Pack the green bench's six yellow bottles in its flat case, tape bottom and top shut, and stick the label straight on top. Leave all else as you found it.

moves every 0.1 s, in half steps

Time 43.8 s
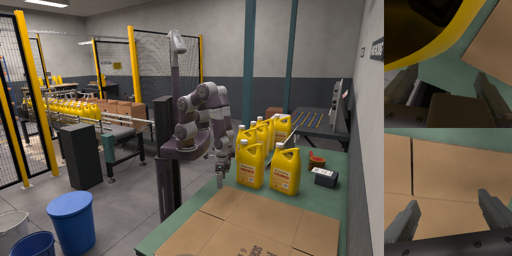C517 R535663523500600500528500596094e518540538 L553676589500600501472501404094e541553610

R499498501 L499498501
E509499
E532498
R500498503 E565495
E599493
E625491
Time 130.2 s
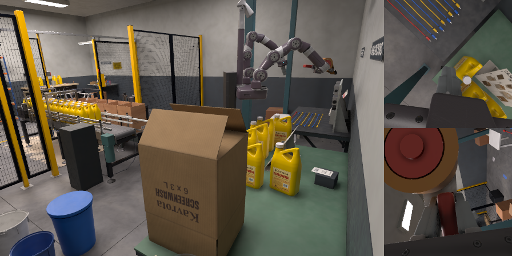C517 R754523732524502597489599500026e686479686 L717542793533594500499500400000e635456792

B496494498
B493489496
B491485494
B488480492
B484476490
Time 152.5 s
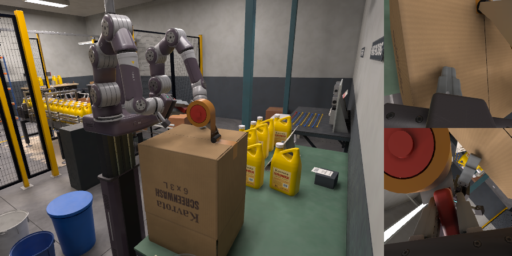C517 R492550488575519564455586526028e436473464 L511580505504578438434456439000e481474559

L524506486 B486500500
L524506486 B486500500
L524506486 B486500500
L526506485 B485500500
L528506484 B484500500
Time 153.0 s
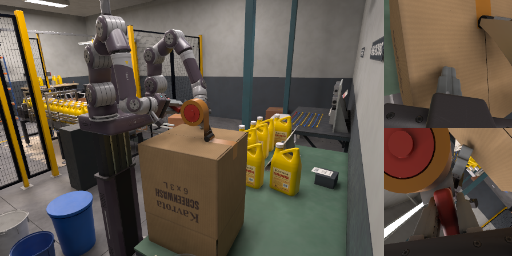C517 R485550492575519564455586526028e429473468 L511580505504578438434456439000e478475560

L528506484 B484500500
L528506484 B484500500
L529506483 B483500500
L531506482 B483500500
L531506482 B483500500
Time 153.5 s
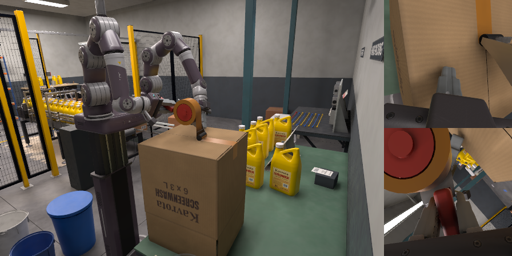C517 R477550497575519564455586526028e422473472 L511580505504578438434456439000e476477561

L531506482 B482500500
L531506482 B482500500
L531506482 B482500500
L531506482 B482500500
L531504482 B482500500
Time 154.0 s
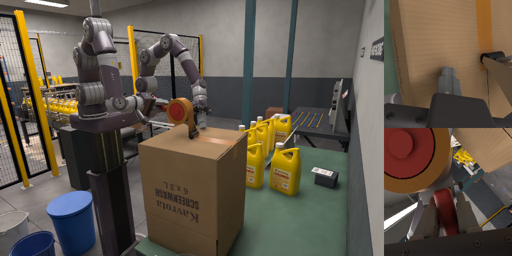C517 R469550501575519564455586526028e413473477 L511580505504578438434456439000e473479563

L531504482 B482500500
L531506482 B482500500
L531506482 B482500500
L531506482 B482500500
L531504482 B482500500
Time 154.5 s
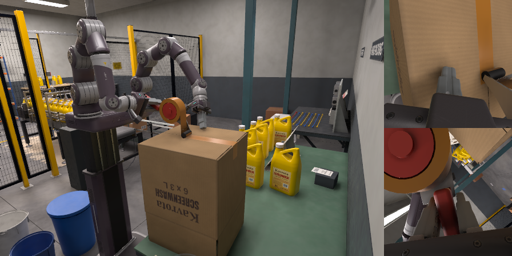C517 R461550506575519564455586526028e405473482 L511580505504578438434456439000e469483565

L529504483 B483500500
L529506483 B484500500
L528506484 B484500500
L528504484 B484500500
L528504484 B484500500
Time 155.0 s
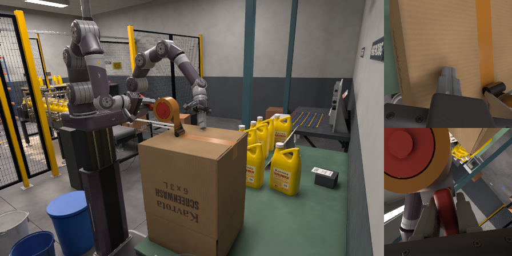C517 R454550510575519564455586526028e398473486 L511580505504578438434456439000e466486567

L526504485 B485500500
L526504485 B485500500
L524506486 B486500500
L523506487 B487500500
L521504488 B488500500
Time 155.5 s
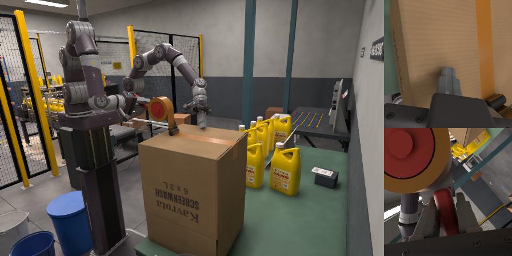C517 R447550514575519564455586526028e391473490 L511580505504578438434456439000e463490568

L521504488 B488500500
L519504489 B488500500
L517504490 B489500500
L516504491 B491500500
L514506492 B492500500
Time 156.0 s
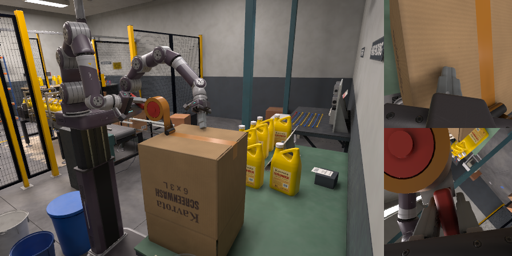C517 R443550517575519564455586526028e386473493 L511580505504578438434456439000e461493570

L514506492 B492500500
L512504493 B492500500
L510504494 B494500500
L507504496 B495500500
L507506496 B496500500
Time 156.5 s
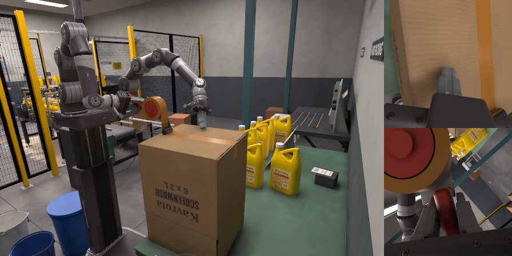C517 R440550518575519564455586526028e383473495 L511580505504578438434456439000e459496571

L505504497 B496500500
L503504498
B498500500
hold
L498506501
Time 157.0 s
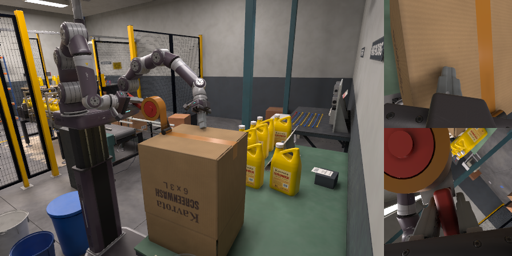C517 R439550519575519564455586526028e382473495 L511580505505578438434456439000e459496571

L498508501
hold
L498508501
L498510501
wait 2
R484500509500500500500
R469502518499498498500 L498510501
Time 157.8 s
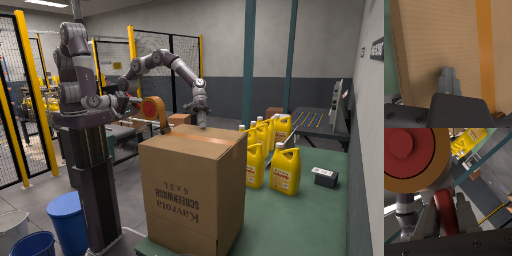C517 R437551520575519563457586526028e382473495 L511581505504578438434456439000e459497571

R462502522499498498500
R463504524498498497500
R463504524498500497500
R465504523498500497500
R477508516496498493500 L498512501
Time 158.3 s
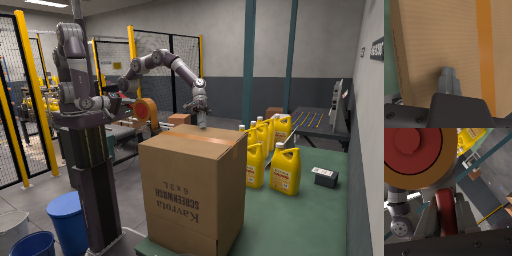C517 R427552526576518563459588524026e378473495 L511581505505578438434456439000e459497571

R489516509495498491500
R493522504495500491500
R497520502495500491500
R507516496496500493500
R520510491
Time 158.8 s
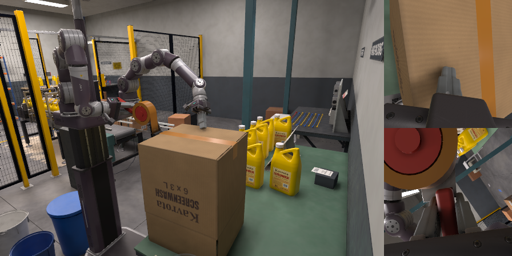C517 R427557526576515563464591521026e381480490 L511581505505578438434456439000e459497571

R527508487498500497500
R524508486
R515504489
hold
hold
hold
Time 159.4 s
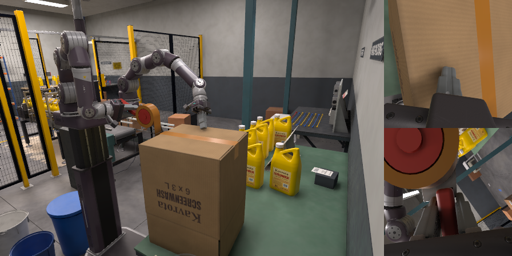C517 R431559524576516563463590522027e384482489 L511581505505578437434456439000e459497571

R503510498
R503522498
R503530498496500493500
R503530498
R503530498
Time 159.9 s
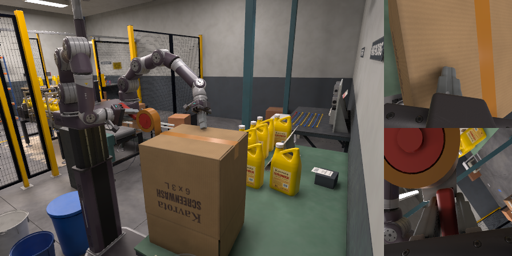C517 R431565524576515564464591522027e387488486 L511581505505578438434456439000e459497571

R500526500496502498500
R492506507500502504500
R481484511507500512500
R473470509511500519500
R469466499512500521500 L495510503
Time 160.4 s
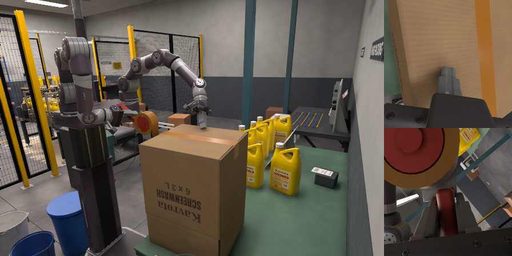C517 R428566525575520564455586526027e385486486 L511581505505578438434456439000e459497571

R471462482512498521500
R472460468514498520500
R474452459512500516500 L495512503
R475444457508500514500
R477432456505500509500
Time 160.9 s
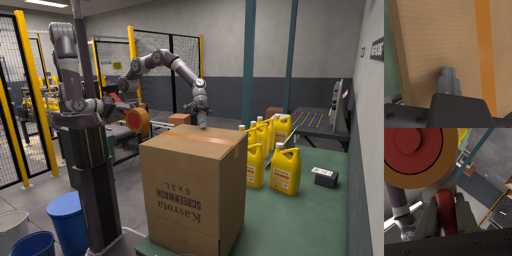C517 R420555516570527566440572534026e373472489 L511581505505578438434456439000e459497571

R476422454504500502500
R477416453503500501500
R476416451503498501500
R477416453503498501500
R479422456503500501500
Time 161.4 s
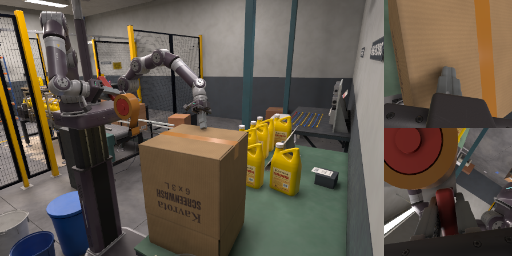C517 R414535503568528567436568536026e361461500 L511581505505578437434456439000e459497571

R487448473
hold
R500494500
hold
R498490501 L494506506503500501540
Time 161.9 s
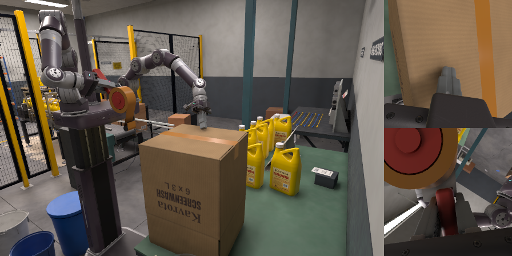C517 R412528500568528568436567537026e359460502 L511581505505578438434456439000e459497571

R499458503 L490476519503500501540
R501430502 L486450540503500501540
R502442503 L478444561501502502540
L469452583500502500540
L461464592
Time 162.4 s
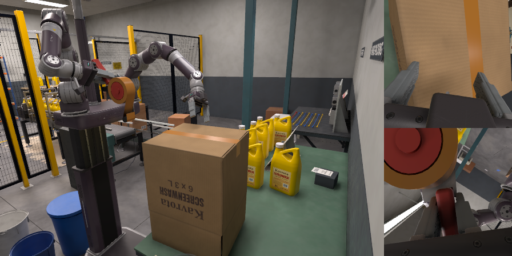C517 R413518499568528568436567537026e357457510 L507570516505579438434456439093e453485579

L457468594
L455470591504498500500
L453466587511494498500
L448460578520490495500
L443456573527488494500
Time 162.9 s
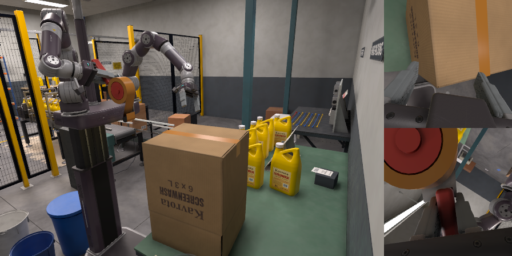C517 R413518500568528568436567537026e357457510 L496561538510582444435462434093e440470591

L441452569530486492500
L440450567532484491500
L440450567532484491500
L442450568530484492500
L442450568530484492500
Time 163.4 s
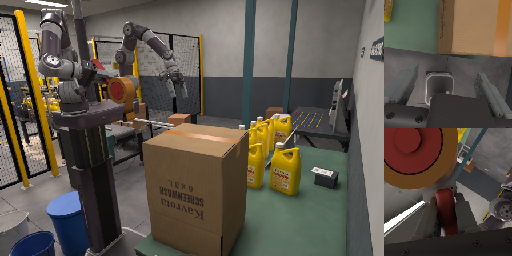C517 R412518499568528568436567537026e357457509 L481549555523592468444486419093e415457599

L446452566530484492500
L465468543519490493500
hold
L499498505
hold
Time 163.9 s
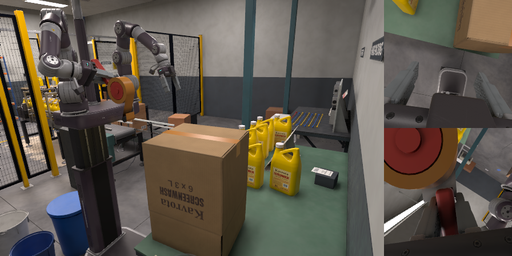C517 R412518500568528567436567537026e357457510 L473542564530594483449500414093e403455605

hold
hold
hold
R498498504
R498498504
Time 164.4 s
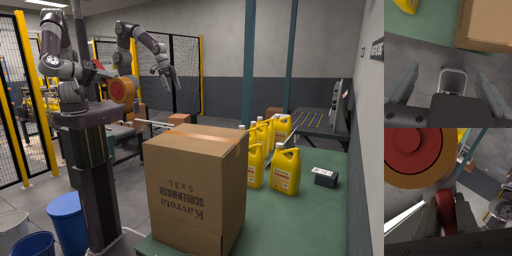C517 R412518500568528568436567537026e357457509 L473542564529594483449500414093e403455605

hold
hold
hold
B504502506
B510505516
L503500501 B517509528
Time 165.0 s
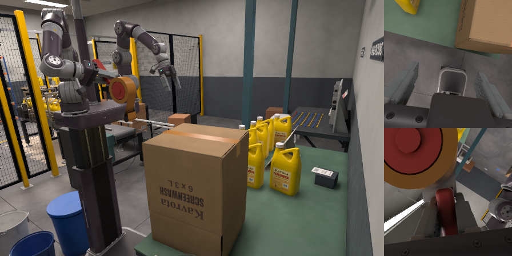C517 R414518501567527569436568536026e361457509 L474542566530594484451500413093e405455606

L510502501501500502500 B523513539
B530517550
B536520560
B540522567
B543525573
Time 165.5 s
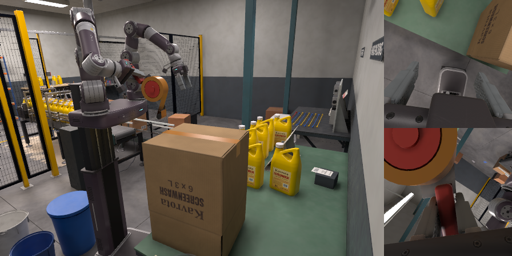C517 R447518512553528580430567523026e391457511 L493542588532594490468501405093e417455613

R499496504499500496500 B546527578
B547528581
B548528582
R499498504 B547528580
B546527577
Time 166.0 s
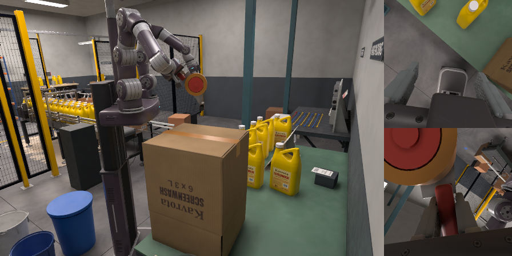C517 R490519541528527592427568502026e436457523 L513542627533594499497500400093e431455629

B543525573
B539522567
B535520559
B530517549
L494498499 B523513539
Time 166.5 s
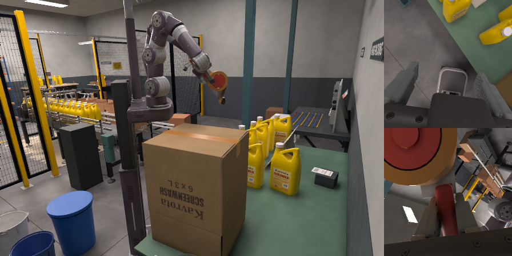C517 R516519573506528596428568485026e468457543 L519542661533594507520500402093e439455644

B516508528
B509504515
hold
hold
hold
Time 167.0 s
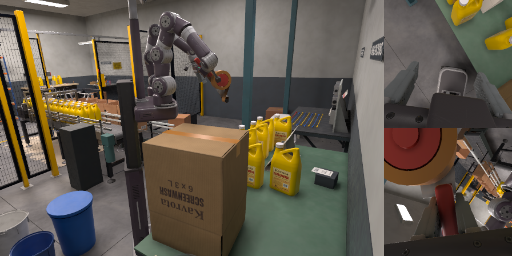C517 R521518580501527596429568481026e475457548 L519542669532594509525500403093e440455648

hold
hold
hold
hold
hold
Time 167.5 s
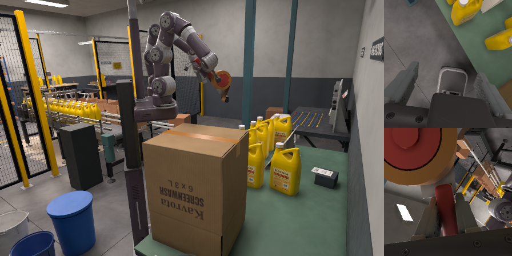C517 R521519580501528596429568481026e475457548 L519542669532594509525500403093e441455648

hold
hold
R498504499e500508500 L498506499e500508500
R498520501e500522500 L498522501e500522500
R498536501e500536500 L499538502e502536501
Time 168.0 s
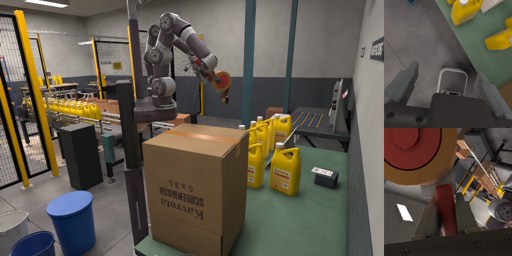C517 R521521580501527596429568481026e475459548 L519544668532594509525501403093e441457648

R498548501e505544497 L499548502e504542501
R500550500e505546497 L498550499e504544501
R498544499e502544499 L498546499e502544501
R498540499e498542499 L498542501e500544500
R498540501e498542501 L498542501e500544500
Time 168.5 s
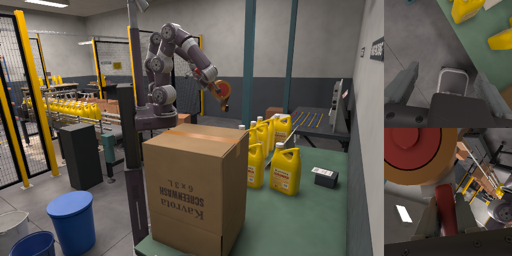C517 R521533580501527596429568481026e476470547 L519557669532594509525501403093e442468648

R498538501e498544501 L496540501e498544499
R498532501e493542502 L498534501e496542499
R498522499e491534504 L498522501e494536498
hold
L498500499
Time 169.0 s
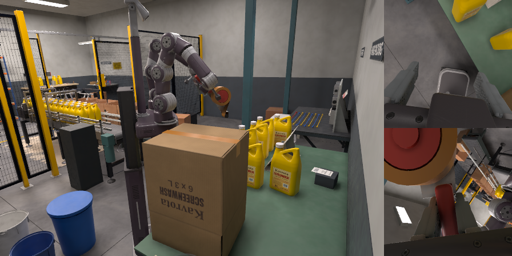C517 R521541580501527596429568481026e475480548 L519565669532594509525500403093e441478648

hold
hold
hold
R518494509512508493500
R539490517524516486500
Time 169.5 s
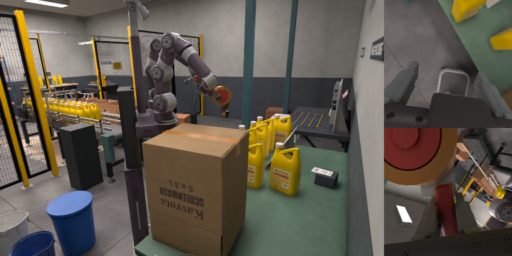C517 R522541581503525597430570485026e476480547 L519565669532594509525500403093e441477648

R554490516529520483500
R557492511527524484500
R560496508525526484500
R562502502521530485500
R565508497517532484500
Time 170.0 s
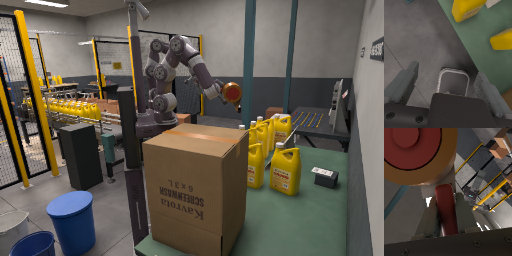C517 R538540583526500597441579516026e487484544 L519565669532594509525501403093e441477648

R566516493512534485500
R567524489508534486500
R566534485504536486500
R563544482499536489500
R560554479494538492500
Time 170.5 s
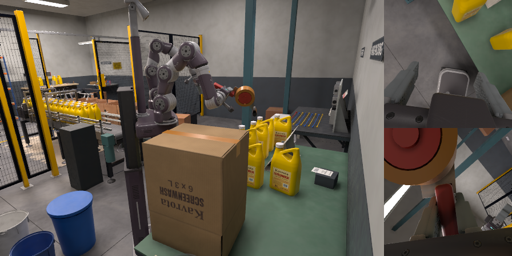C517 R556548580553489584459583537026e498492541 L519565669532594509525501403093e441477648

R554562477487536494500
R548570476483534495500
R540576475478530498500
R533582478473528501500
R527588478470526504500
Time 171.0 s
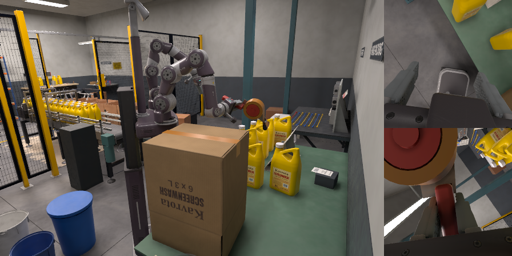C517 R569567574575500566471590533026e508501541 L519565669532594509525501403093e441477648

R520590480467522506500
R511592480465518507500
R505592481463514509500
R499592481462510511500
R494592484461506512500
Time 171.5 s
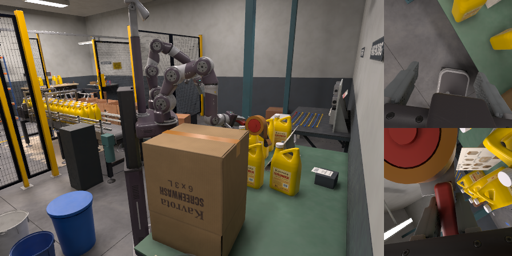C517 R573592568583524550467594510026e515510541 L519565669532594509525501403093e441477648

R491588485461504512500
R487588486461502512500
R483586485463500513500
R479584486463498513500e524530512
R477580486463498513500e523530516
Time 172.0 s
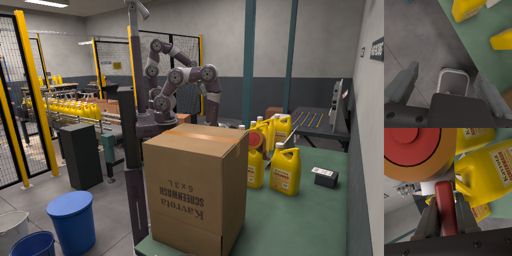C517 R570616565579549538455587481026e521519543 L519565669532594509525501403093e441477648

R474580487463496515500e522530518
R473580486463494515500
R471576486463492515500
R468574487465492515500
R468572487467492516500
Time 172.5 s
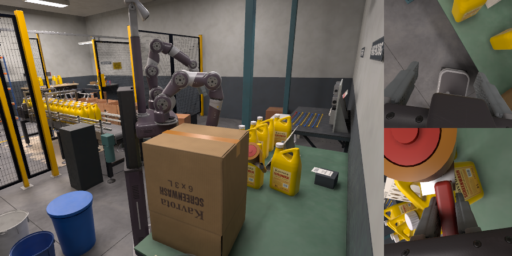C517 R563638561568570523445569454026e526529547 L519565669532594509525501403093e441477648

R464572486466492518500
R460572485464492517500
R458568487466492518500
R458566487466490518500
R456564486468490518500
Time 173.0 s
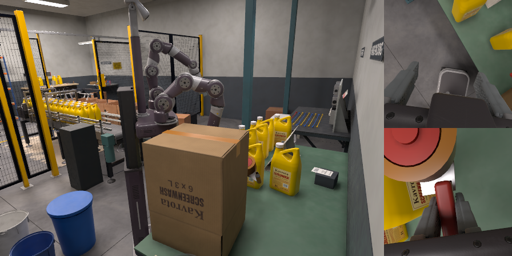C517 R554658558552585506439542433026e529540554 L519565669532594509525501403093e441477648

R454564488468490518500
R451562491468490518500
R448562492470488521500
R448560494472486521500
R453562498474486520500
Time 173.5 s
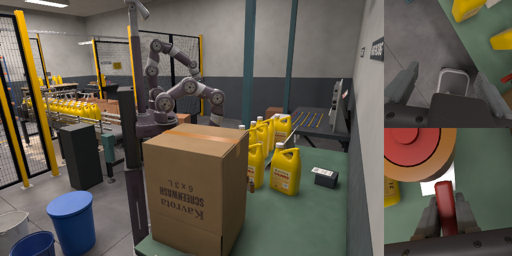C517 R542676555534593487442510419026e531554564 L519565669532594509525501403093e441477648

R469570500482492512500
R487578501
R498574501
R500564500
R500550500
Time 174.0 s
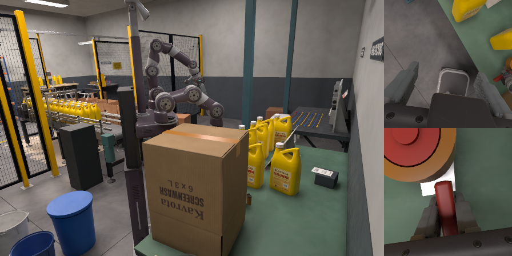C517 R538696555528594481444500417026e530573568 L519565669532594509525500403093e441477648

R498534499
R498516499
hold
hold
hold
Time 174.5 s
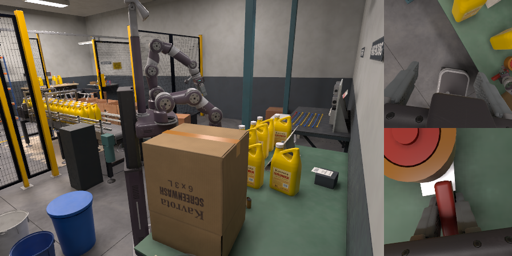C517 R538701555530593481444501417026e529578568 L519565669532594509525500403093e441477648

R498496499501500498500
hold
hold
hold
R500500500500500500534
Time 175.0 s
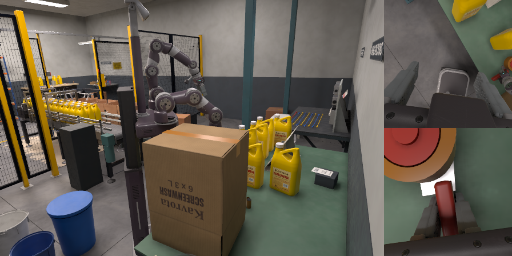C517 R538701555530593481444501417026e529578568 L519565669532594509525500403093e441477648

hold
hold
hold
R498494499
R498462499499500502500
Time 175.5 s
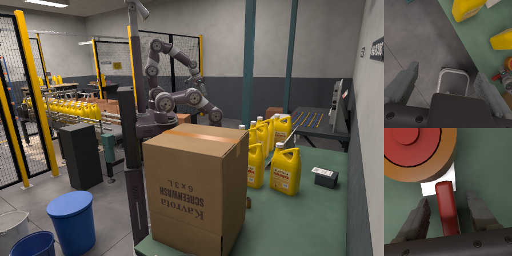C517 R538700555530594481444501417060e529578568 L519565669532594509525500403093e441477648

R498420501
R499394502500500500500
R500386500501502498534
R502386501506508491500
R505386503515514483500
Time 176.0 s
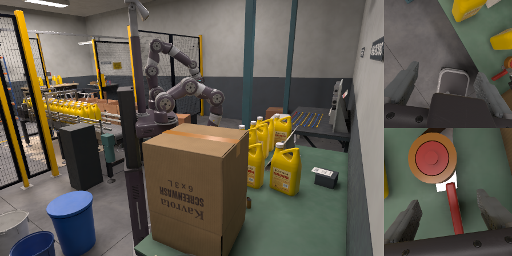C517 R539672556533593483442506419094e531553568 L519565669532594509525500403093e441477648

R511386505521518475500
R513386506524522471500
R512386507529524470500
R514384508533522469500
R514384510535522470500
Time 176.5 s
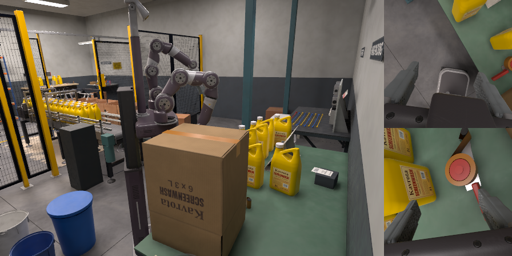C517 R542642557554584497434541437094e523528561 L519565669532594509525500403093e441477648

R514384510539522471500
R514382510543520472500
R516380510547518471500
R515380512555518473500
R517380515561516475500
